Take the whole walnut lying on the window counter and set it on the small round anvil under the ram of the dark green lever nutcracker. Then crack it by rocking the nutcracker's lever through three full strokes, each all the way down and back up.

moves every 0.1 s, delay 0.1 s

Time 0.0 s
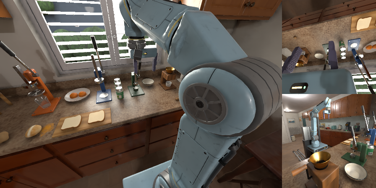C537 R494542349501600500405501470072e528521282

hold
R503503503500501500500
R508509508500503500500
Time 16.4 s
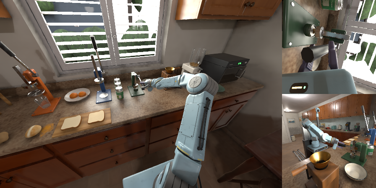C537 R496605439423532556464407503033e565557343

R495459511472511521500e457478492
R494459516472511521500e454484497
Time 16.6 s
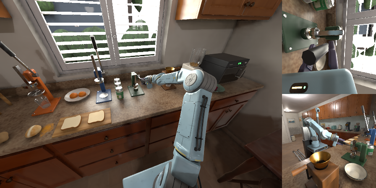C537 R496596440423532556478405524032e559551341

R494461521472511522500e456493503
R493465524473511521500e459502509
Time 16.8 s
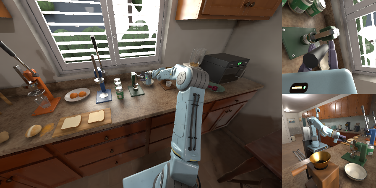C537 R496588444423532555495411545032e549547340

R491469529472512521500e460510516
R491473532472512521500e462519522
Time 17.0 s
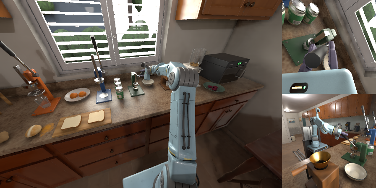C537 R495581449423532555513423562032e541547341

R490478533474511520500e470526526
R490484531478509518500e482530527
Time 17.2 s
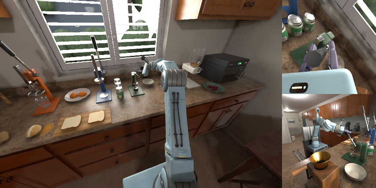C537 R494576456423532555529441575031e533551346

R493490526482508515500e491529524
R495495519487506511500
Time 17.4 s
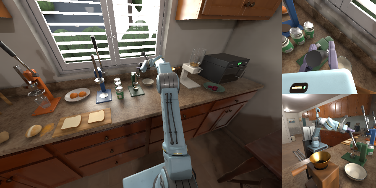C537 R492573462423531555541458581031e528557352

R496497512492504506500
R498499506
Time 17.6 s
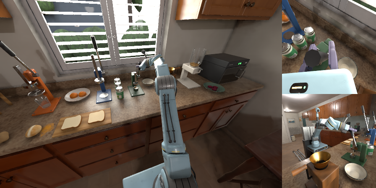C537 R491572466423531555547468583031e528563356

R501501499503499499500
R503503492507497496500
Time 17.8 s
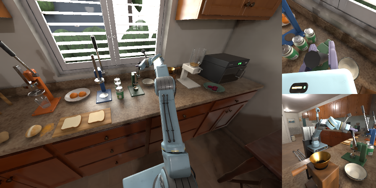C537 R491572466423531555547469583031e527565357

R505505484512496491500
R506507476518494487500
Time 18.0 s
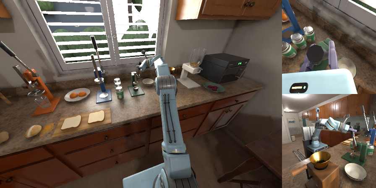C537 R491573464423531555544462582030e528562355

R507513471522491484500e514470473
R506518469525490482500e525474475
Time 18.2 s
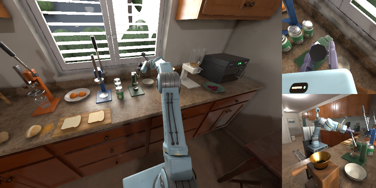C537 R493575459423531556535446577030e529556350

R504523470526489480500e533480478
R502528471527489479500e537487483
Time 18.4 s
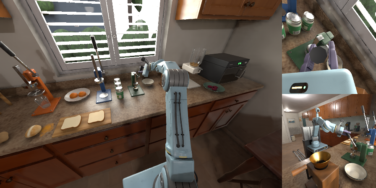C537 R495579452423530556520428567030e534550345

R502532474528489479500e540495488
R500535479527489480500e541505496
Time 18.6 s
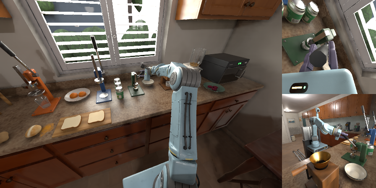C537 R495585446423531556503414551030e542547341

R499539483526489480500e545514502
R497540488526489480500e543521508
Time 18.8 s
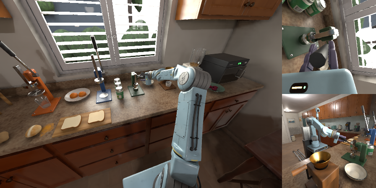C537 R496592442423530556486406532030e551547340

R496543492527489479500e537528513
R496542497526490480500
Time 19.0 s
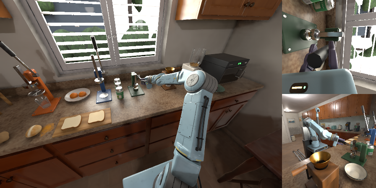C537 R495601439423531556470405510030e561552341

R496538501524491482500
R498530504519492486500
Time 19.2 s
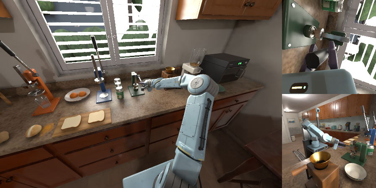C537 R494609439423531556457411490030e568558344

R499524504515494489500
R499515504509496493500
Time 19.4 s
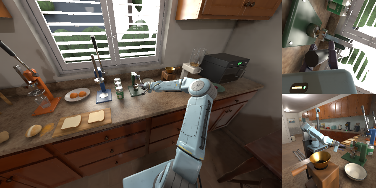C537 R494615439423531556449418475030e572565348

R500507502504499497500
hold
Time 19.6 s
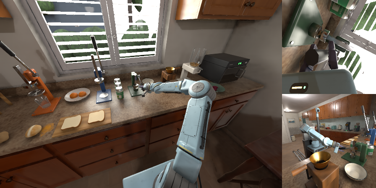C537 R493617440423531555446422468030e574569350

hold
R502495500495502503500
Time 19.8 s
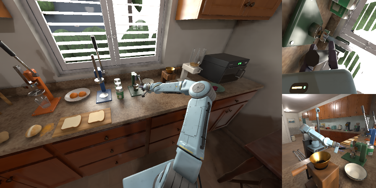C537 R493617440423530556446422468030e575570350

R503488498490504507500
R504477496485506511500
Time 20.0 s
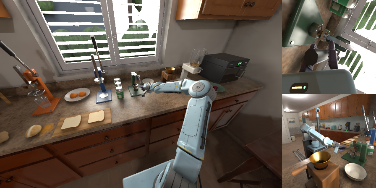C537 R494616440423531556448419473031e574568349

R503469496480507514500
R501461499476509518500
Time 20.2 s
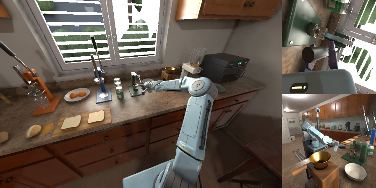C537 R495611439423531556454412487032e571564347

R499458503474510520500
R497457508472511521500e461472488
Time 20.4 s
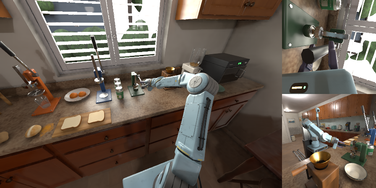C537 R496603439423531556467406507032e565556343

R496459513472511521500e454477493
R495461518473511521500e454486499
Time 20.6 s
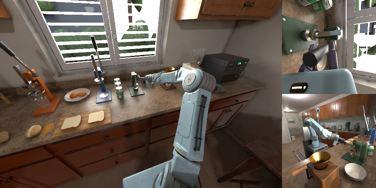C537 R496595441423532556482406529032e558550340

R494462523472512521500e456496505
R492465527472512521500e458505511
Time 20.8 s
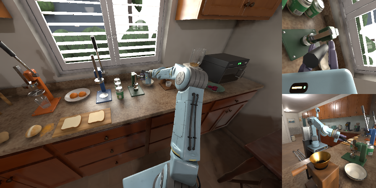C537 R496587445423531556500413549032e548547340

R491472530473511521500e461514518
R490476532473511521500e464522524
